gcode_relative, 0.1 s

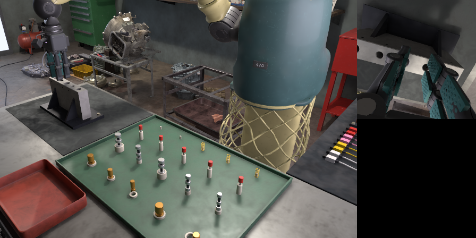R 705 -586 160, 0 -1 -100, -16 -99 1, 30. Camera 1323 344 522, -74 -48 -48, -55 84 0

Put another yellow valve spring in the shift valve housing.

G91 G1 X-2.6 Y21.4 Z0.0
